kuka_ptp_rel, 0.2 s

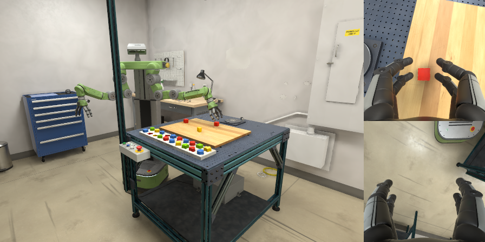R joints 24 -20 96 39 115 154 1, 451 -364 90, 0 0 -100, 0 100 0, 126, tips 18 -74 147, 18 74 147, -18 74 147, -18 -74 147. L joints 82 26 58 19 31 -88 106, 192 864 95, 15 48 -86, 95 -30 0, 47, tips 18 32 146, 18 -32 147, -18 -32 146, -18 31 146. Torso joints 643. Base. Camera 1911 1185 523, -90 -34 -25, -35 94 -1

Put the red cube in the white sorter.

L: PTP_REL {A1 -0.03, A2 0.05, A3 -1.15, A4 0.04, A5 -0.51, A6 1.34, A7 -0.58}
L: GRIP(47.5)
